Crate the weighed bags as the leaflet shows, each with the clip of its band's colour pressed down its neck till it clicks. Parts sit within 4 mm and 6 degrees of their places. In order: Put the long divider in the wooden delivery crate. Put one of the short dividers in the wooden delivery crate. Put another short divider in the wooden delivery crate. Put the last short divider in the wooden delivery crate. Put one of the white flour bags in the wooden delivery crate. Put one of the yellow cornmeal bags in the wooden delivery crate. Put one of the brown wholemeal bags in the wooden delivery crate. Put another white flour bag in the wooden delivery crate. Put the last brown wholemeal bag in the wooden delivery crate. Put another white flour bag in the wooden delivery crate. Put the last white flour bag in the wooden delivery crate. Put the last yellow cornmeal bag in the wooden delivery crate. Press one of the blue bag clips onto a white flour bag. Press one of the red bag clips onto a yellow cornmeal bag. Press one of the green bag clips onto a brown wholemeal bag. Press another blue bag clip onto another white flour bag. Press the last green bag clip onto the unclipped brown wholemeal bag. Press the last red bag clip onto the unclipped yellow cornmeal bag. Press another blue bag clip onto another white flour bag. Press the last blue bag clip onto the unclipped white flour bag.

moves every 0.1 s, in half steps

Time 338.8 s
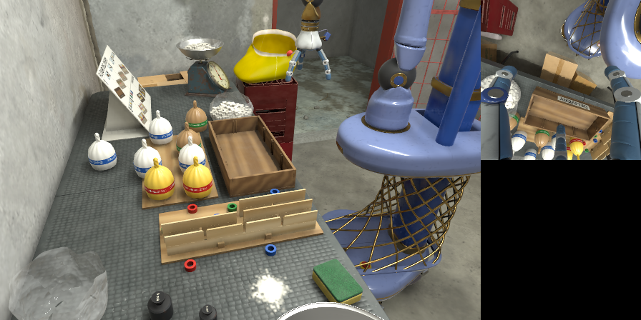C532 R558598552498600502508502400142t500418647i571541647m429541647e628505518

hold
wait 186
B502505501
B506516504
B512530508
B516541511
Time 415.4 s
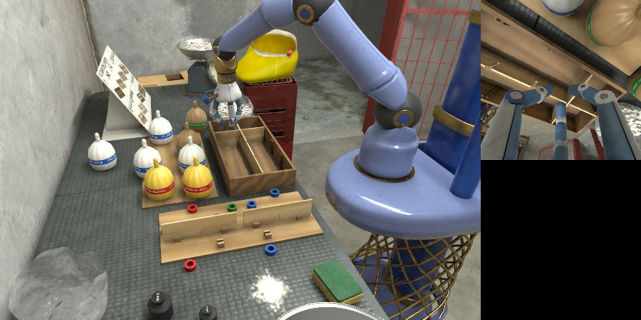C532 R493627507506600501478500598028t500478647i519511646m481511647e544528459

R527476396
R529480392
R527484389498500501500
R522490390
R523492391
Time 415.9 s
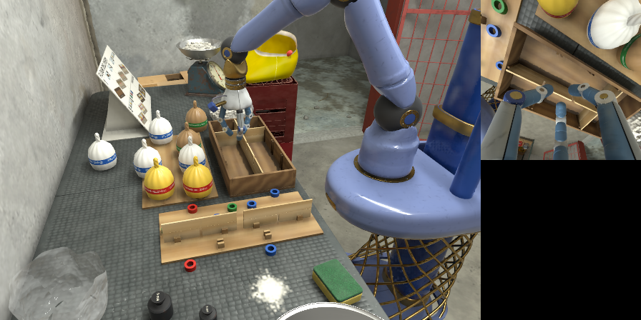C532 R500623478504600500478501598028t500478647i519511646m481511647e558517446

R525494393
R526498394497500500500
R525500393
R525502393
R525504393498500501500
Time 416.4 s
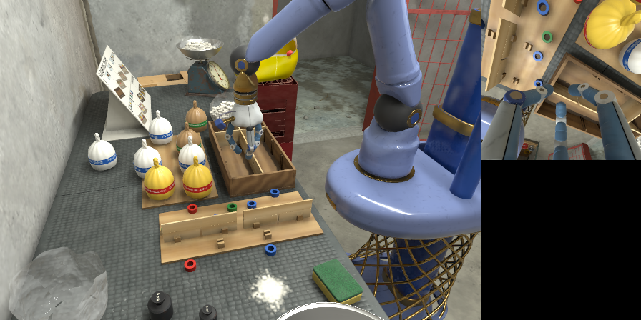C532 R506622450503600499478501598028t500478647i519511646m481511647e569512439

R523506394
R523510394
R522518395497500500500
R523526403
R518534428
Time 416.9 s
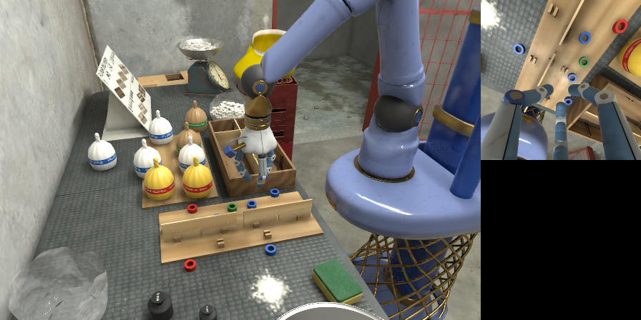C532 R512626422503600499478502598028t500478647i519511646m481511647e573512432

R510538453498500501500
R505540478
R503534495
R501520502
hold
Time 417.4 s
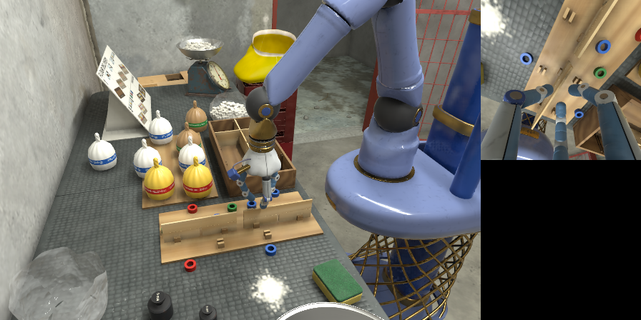C532 R514635416502600498478502598028t500478647i519511646m481511647e569515427

hold
hold
R500500500
hold
hold
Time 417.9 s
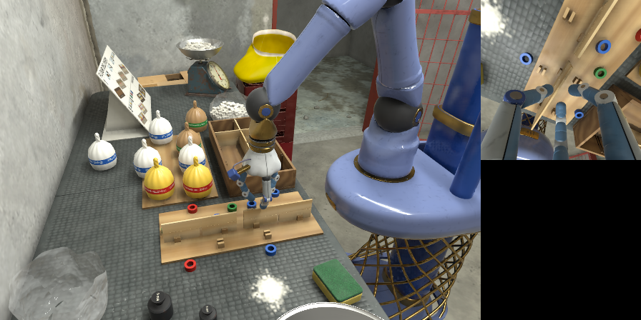C532 R514635416502600498478502598028t500478647i519511646m481511647e569515427

hold
hold
R501522502t500503500i498498500m503498500
R504542502t500505500i496498500m505497500
R504542502t500505500i496498500
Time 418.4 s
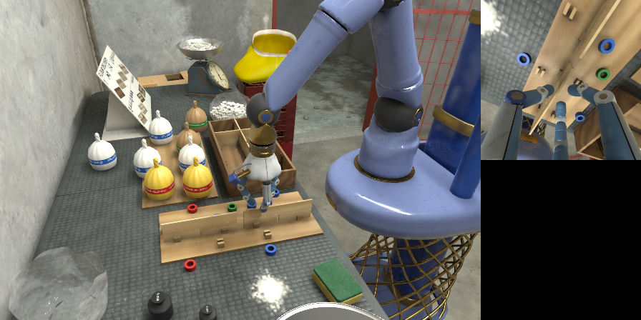C532 R514640416502600498478502598024t500480647i518510646m483510647e567516426

R503530503498500501500t500505500i496498500m505497500
R501516502t500505500i496498500m505497500
Rt500505500i496498500m505497500
Rt500505500i496497500m505497500
Rt500505500i496497500m505497500
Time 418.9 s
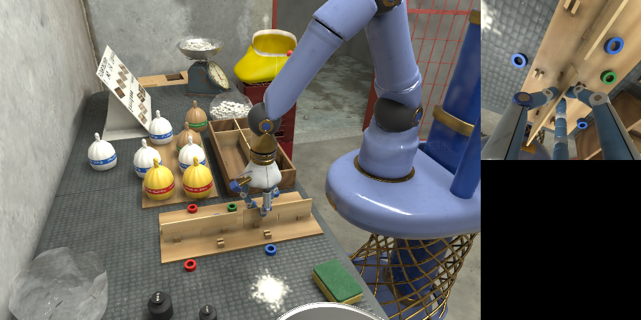C532 R514644416502600498478503598010t500487647i512507647m490506647e564518425

Rt500503500i496497500m503498499
Rt500500499i496497500m500499499
Ri495497500
Rt500500499i495497499
Rt500502499i498499499m502498499
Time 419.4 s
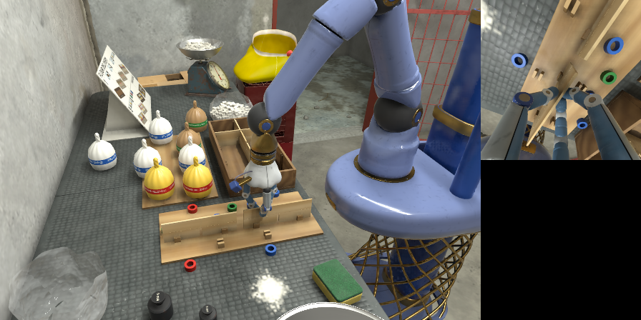C532 R514644416502600498478503598005t500487647i507505647m491505647e564517425

Rt500514493i486491489m516490490
Rt500525484i474484476m529483476
R500498500t500532477i467479465m534480465
R500488500t500530479i467480466m533480466
R500474500
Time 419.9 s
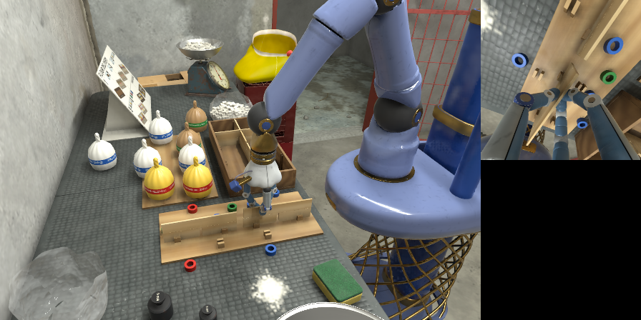C532 R514643416502600498478503598000t500490645i505504645m495504645e565517425

R500458500
R498448507
R494444524
R489448546
R481454574500500497500
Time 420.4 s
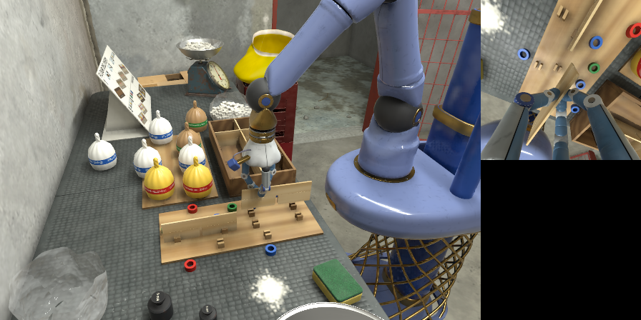C532 R513630421501600497478503598000t500490645i505504645m495504645e572512431

R475458594
R474464603
R477466606502500499500
R477474609
R474480608
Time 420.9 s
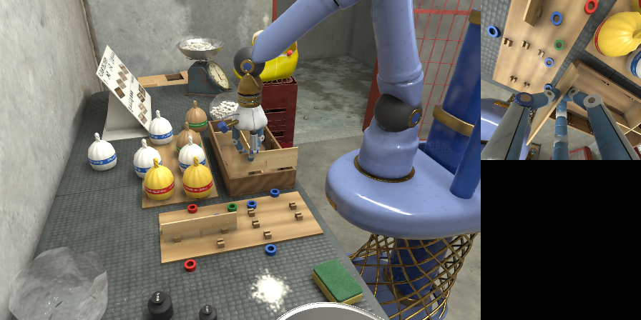C532 R507621448503600497478503598000t500490645i505504645m495504645e571511440

R476486612502500499500
R478488613
R478490613502500499500
R477496609
R477504609
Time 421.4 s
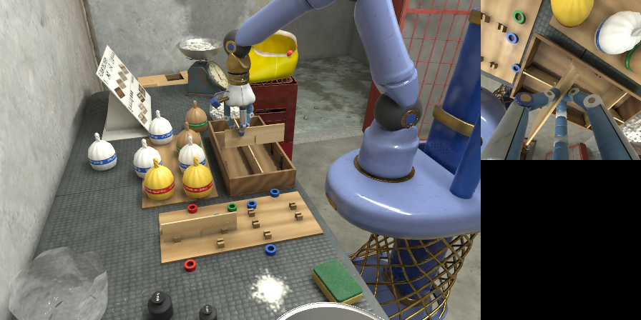C532 R501618477504600497478504598000t500490645i505504645m495504645e561515447

R477512606502500499500e442532528
R477520590
R480530569503500500500
R488534539
R494532515
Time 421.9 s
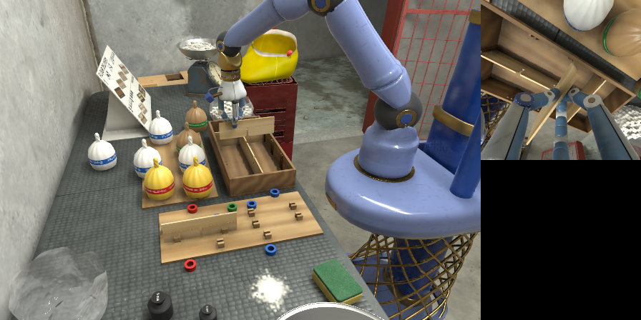C532 R496624498505600498478503598000t500490645i505504645m495504645e548523455

R498520501
Rm532480467
hold
R500498500
hold
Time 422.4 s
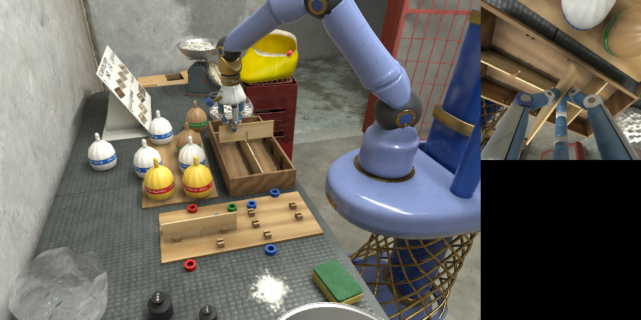C532 R496627499505600498478503598000t500490645i504504645m495504645e547524455

hold
hold
hold
hold
hold
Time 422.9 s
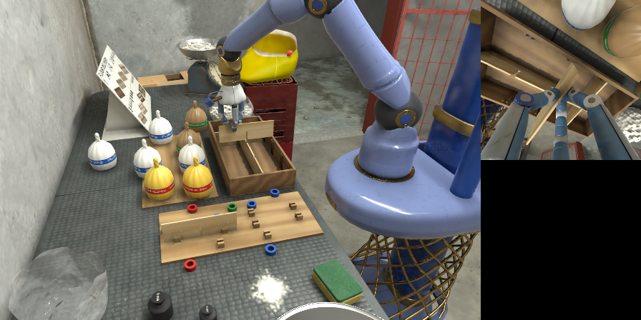C532 R496627499504600498478503598000t500490645i504504645m495504645e547524455

hold
hold
hold
hold
hold
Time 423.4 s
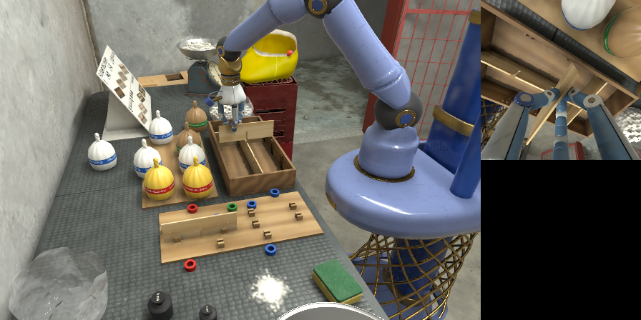C532 R496627499504600498478503598000t500490645i504504645m495504645e547524455

hold
hold
hold
hold
hold
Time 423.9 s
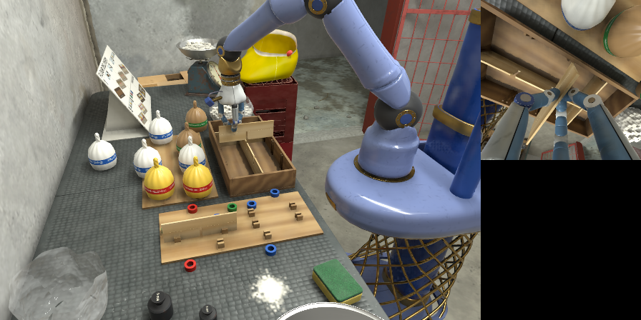C532 R496627499504600498478503598000t500490645i504504645m495504645e547524455

hold
hold
hold
hold
hold
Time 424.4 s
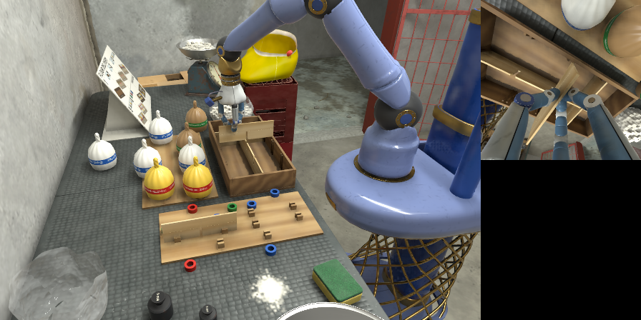C532 R496627499504600498478503598000t500490645i504504645m495504645e547524455

hold
hold
hold
R500506500
R499510498500500503500
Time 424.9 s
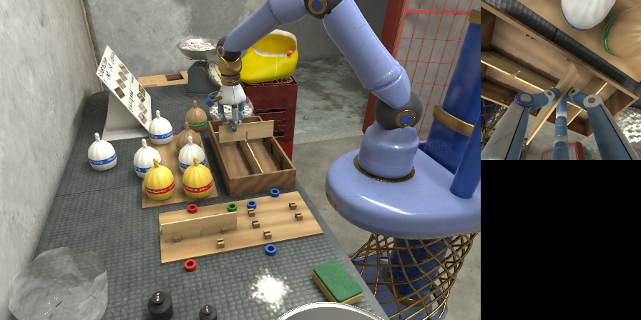C532 R496627499504600498478503598000t500490645i504504645m495504645e547524455

R502510499500500506500
R503506500500500506500
R503506500500500506500
R500506500
R503504500500500500500
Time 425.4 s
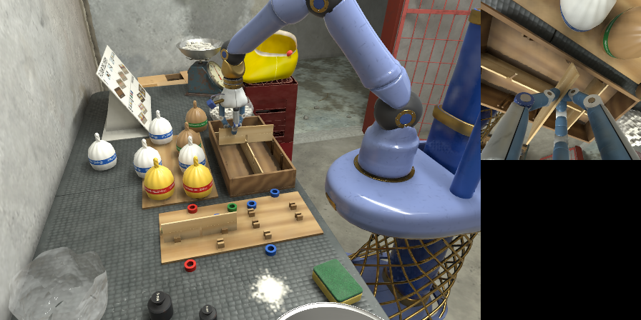C532 R496629498500600498478502598000t500490645i504504645m495504645e548524456

R503504500500500497500
R500506500502500496500
R497508500500500494500
R497508500500500494500
R497508500
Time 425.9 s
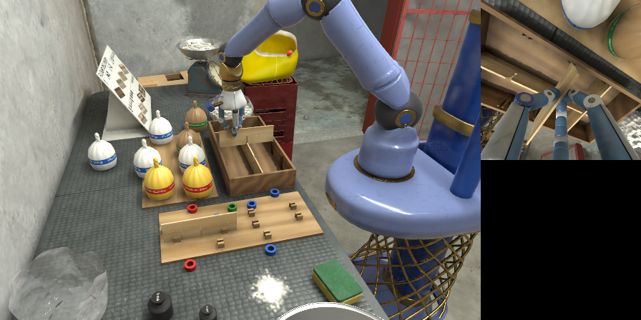C532 R496631499504600498478502598000t500490645i504504645m495504645e546525455

R499510498
R500510500
R500506500
hold
R500500500
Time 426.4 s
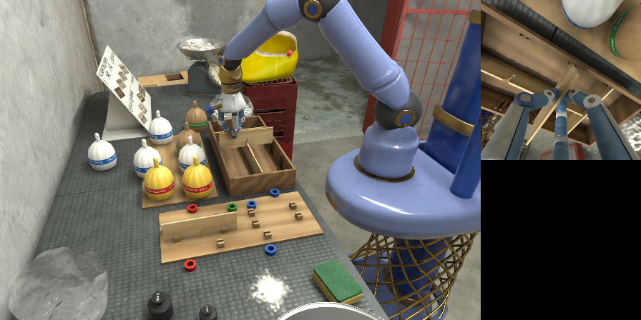C532 R495633498504600499478502598000t500490645i504504645m495504645e545526455

hold
hold
hold
hold
hold
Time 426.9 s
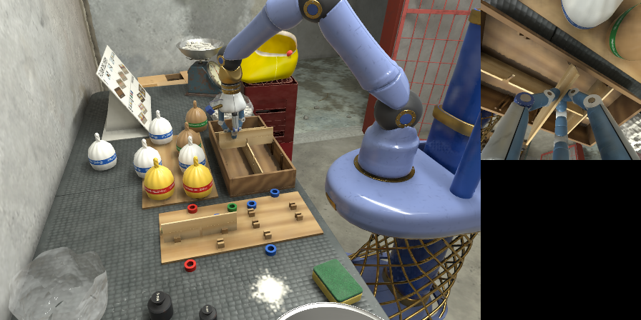C532 R495633498504600499478502598000t500490645i504504645m495504645e545526455

hold
hold
hold
hold
hold
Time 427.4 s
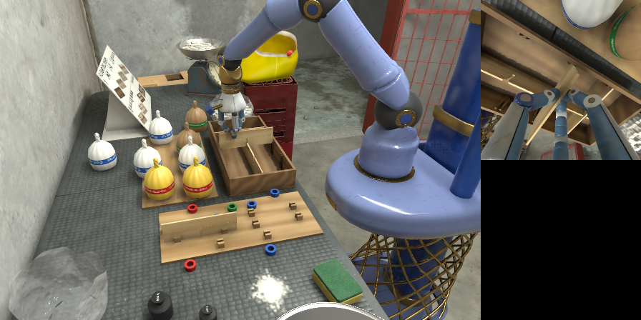C532 R495633498504600499478502598000t500490645i504504645m495504645e545526455

hold
hold
hold
hold
hold
